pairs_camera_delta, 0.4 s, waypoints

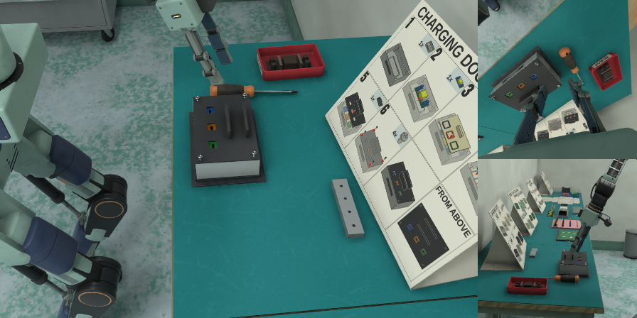R -40 -189 927, 37 62 69, 25 -78 57, 51. Base. Camera 687, 0 -68 -74

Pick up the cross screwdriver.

position x=-18 y=-19 z=+52 rotation rx=-7.0 ry=-8.3 rz=-16.3 | base forward=+0 left=+0 turn_left=+0.0
